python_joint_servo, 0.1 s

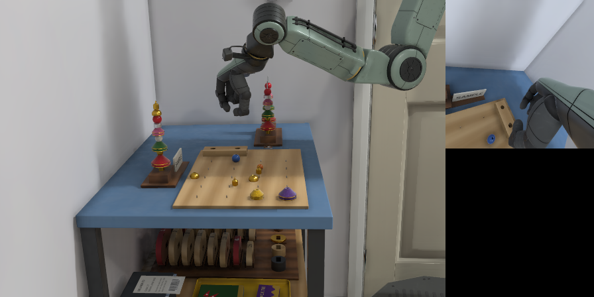R joints -31 15 101 -41 -101 63, 589 151 884, 5 -6 -100, 69 -72 8, 15, tips 22 32 129, 23 80 131, 8 53 90, -13 48 80. Torso joints 655. Base. Camera 276 1308 1155, 27 -92 -29, -96 -27 -4
arm.servo_j([-0.540, 0.260, 1.771, -0.718, -1.770, 1.096])
arm.gripper.move(0.015)
arm.move_thumb(0.022, 0.032, 0.129)
arm.move_index(0.023, 0.080, 0.131)
arm.move_middle(0.008, 0.053, 0.090)
arm.move_ring(-0.013, 0.048, 0.080)
torso.move(0.655)
base.move(0.000, 0.000, 0.000)

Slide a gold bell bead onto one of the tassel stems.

arm.servo_j([-0.607, 0.359, 1.573, -0.734, -1.791, 1.270])
arm.move_middle(0.008, 0.053, 0.089)
arm.move_ring(-0.013, 0.049, 0.080)
